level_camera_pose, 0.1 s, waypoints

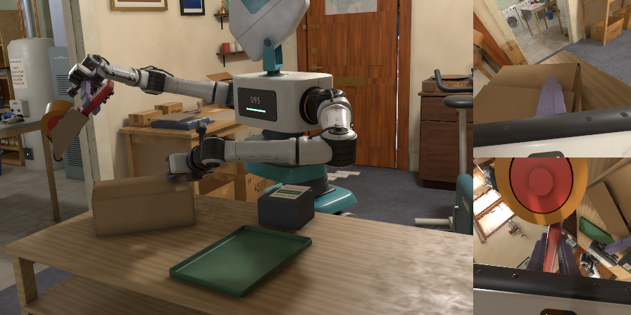R -409 187 1427, 20 37 -91, 66 64 40, 22. L -210 397 1433, -53 41 74, 84 15 52, 0. Base. Camera 517, -1 24 97, 100 6 0
R398547607520537409566564540022 L448599608447541574584515552000 B500500500

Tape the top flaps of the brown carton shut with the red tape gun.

R393545601523519405580552530000 L447602607447544573584515552000
